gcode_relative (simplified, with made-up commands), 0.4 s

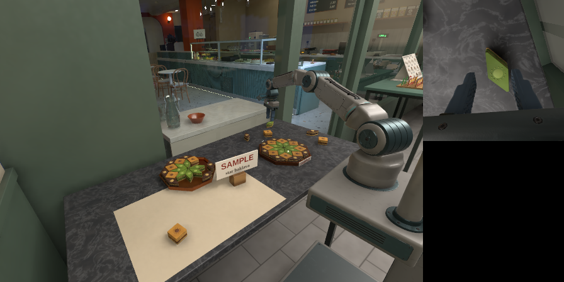R 713 -274 924, 0 1 -100, 93 -38 0, 44. Base. Camera -89 812 1415, 72 -53 -44, -61 -79 -6

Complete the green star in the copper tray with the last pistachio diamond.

G91 G1 X0.4 Y-6.0 Z-1.9 A-0.3 B0.4 C-0.2 S43.8
